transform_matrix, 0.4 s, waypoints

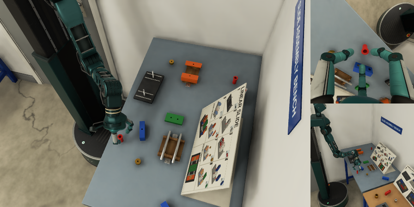R 421 -251 79, 2 -3 -100, -41 91 -3, 50, tips 0 -33 153, 29 17 152, -29 16 152. Base. Camera 867 -599 1128, -31 45 -84, 87 48 -6
matrix: -0.912 -0.409 0.019 0.421 -0.409 0.912 -0.025 -0.251 -0.007 -0.031 -1.000 0.079; gripper: 0.050; thumb: 0.000 -0.033 0.153; index: 0.029 0.017 0.152; middle: -0.029 0.016 0.152
base: 0.000 0.000 0.000

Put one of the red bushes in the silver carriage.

matrix: -0.866 -0.499 0.005 0.416 -0.500 0.866 0.000 -0.247 -0.004 -0.003 -1.000 0.077
